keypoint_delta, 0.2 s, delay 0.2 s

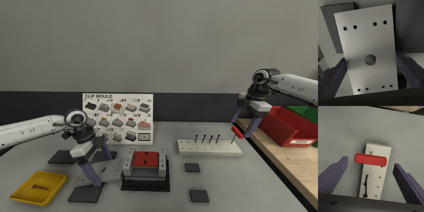R 413 373 411, 0 100 0, -2 0 -100, 97. L -239 477 252, 23 95 -20, 0 21 98, 100. Base. Camera 526, 0 51 86, 100 0 0

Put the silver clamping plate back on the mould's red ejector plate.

R500500500500500500500500500 L501450499472495513479521530 B500500500
